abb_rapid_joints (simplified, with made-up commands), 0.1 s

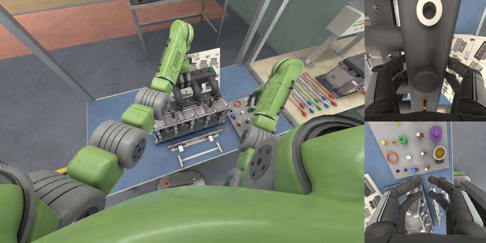R joints 37 -12 83 40 123 144 -93, 432 -458 228, 0 0 -100, -100 2 0, 12, tips 18 -14 147, 18 14 146, -18 14 147, -18 -14 147. L joints -27 62 -2 50 125 142 -17, 625 -87 279, -1 -1 -100, 98 19 -1, 67, tips 18 43 146, 18 -40 147, -18 -40 147, -18 43 147. Torso joints 724. Base. Camera 96 -12 831, 45 -6 -89, -14 -99 0
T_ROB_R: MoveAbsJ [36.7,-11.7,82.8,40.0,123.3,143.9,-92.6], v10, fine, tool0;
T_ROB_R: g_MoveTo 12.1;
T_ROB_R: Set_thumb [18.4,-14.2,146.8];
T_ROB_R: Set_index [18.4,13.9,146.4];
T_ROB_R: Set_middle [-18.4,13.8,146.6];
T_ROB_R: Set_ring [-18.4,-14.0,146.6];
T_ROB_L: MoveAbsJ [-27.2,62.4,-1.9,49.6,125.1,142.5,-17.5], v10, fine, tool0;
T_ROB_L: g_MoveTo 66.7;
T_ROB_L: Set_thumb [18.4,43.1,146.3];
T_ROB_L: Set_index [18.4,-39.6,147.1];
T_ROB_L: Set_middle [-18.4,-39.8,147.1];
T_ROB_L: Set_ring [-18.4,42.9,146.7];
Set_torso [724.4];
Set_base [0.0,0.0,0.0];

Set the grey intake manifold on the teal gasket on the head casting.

T_ROB_R: MoveAbsJ [36.7,-11.7,82.9,39.9,123.3,144.0,-92.6], v10, fine, tool0;
T_ROB_R: Set_thumb [18.4,-14.4,146.9];
T_ROB_R: Set_index [18.4,13.8,146.4];
T_ROB_R: Set_middle [-18.4,14.1,146.8];
T_ROB_R: Set_ring [-18.4,-14.3,146.8];
T_ROB_L: MoveAbsJ [-27.1,62.7,-2.2,49.0,125.3,142.5,-17.5], v30, fine, tool0;
T_ROB_L: g_MoveTo 68.8;
T_ROB_L: Set_thumb [18.4,44.0,146.3];
T_ROB_L: Set_index [18.4,-41.5,147.0];
T_ROB_L: Set_middle [-18.4,-41.7,147.0];
T_ROB_L: Set_ring [-18.4,43.8,146.6];
Set_base [0.0,-0.2,0.0];
